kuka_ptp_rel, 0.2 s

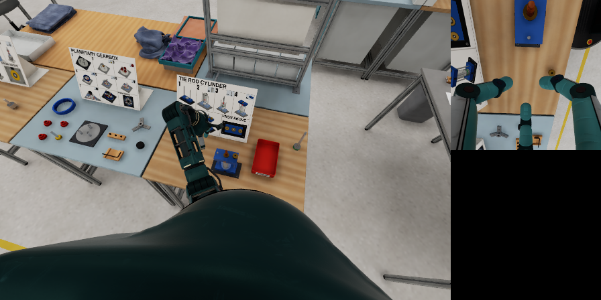R joints -34 28 84 -36 -91 -123, 510 216 1026, 1 0 -100, -87 50 0, 46, tips 0 -31 152, 28 16 152, -27 16 152. Torso joints 842. Base. Camera 94 14 1720, 48 11 -87, 21 -98 0

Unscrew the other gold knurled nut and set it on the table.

PTP_REL {A1 -0.58, A2 -0.90, A3 2.21, A4 -0.43, A5 -1.08, A6 -0.22}
GRIP(46.8)
SET_base({forward -14.8, left 0.0, turn_left 0.00})
